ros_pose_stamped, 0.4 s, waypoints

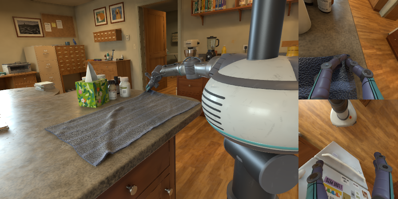R 270 55 1098, 0 0 -100, 0 100 0, 83, tips 0 -50 96, 8 49 97, -8 49 97. L -157 728 949, -23 72 -65, 82 51 27, 2, tips 0 1 97, 8 -8 99, -8 -15 95. Camera -282 -329 1197, 11 95 -28, 99 -13 -5
right_pose: {position: {x: 0.2699, y: 0.0551, z: 1.0984}, orientation: {x: -0.001, y: 1.000, z: 0.000, w: 0.000}}
right_gripper: {position: 0.0832}
right_thumb: {thumb_x: 0.0000, thumb_y: -0.0498, thumb_z: 0.0961}
right_index: {index_x: 0.0076, index_y: 0.0490, index_z: 0.0969}
right_middle: {middle_x: -0.0076, middle_y: 0.0490, middle_z: 0.0969}
left_pose: {position: {x: -0.1574, y: 0.7283, z: 0.9488}, orientation: {x: -0.395, y: -0.818, z: -0.302, w: 0.289}}
left_gripper: {position: 0.0016}
left_thumb: {thumb_x: 0.0000, thumb_y: 0.0013, thumb_z: 0.0966}
left_index: {index_x: 0.0076, index_y: -0.0080, index_z: 0.0989}
left_middle: {middle_x: -0.0076, middle_y: -0.0151, middle_z: 0.0953}

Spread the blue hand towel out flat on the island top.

left_pose: {position: {x: -0.1670, y: 0.7364, z: 0.9455}, orientation: {x: -0.373, y: -0.800, z: -0.340, w: 0.325}}
left_gripper: {position: 0.0000}
left_thumb: {thumb_x: 0.0000, thumb_y: -0.0091, thumb_z: 0.0912}
left_index: {index_x: 0.0076, index_y: 0.0058, index_z: 0.0936}
left_middle: {middle_x: -0.0076, middle_y: -0.0140, middle_z: 0.0958}
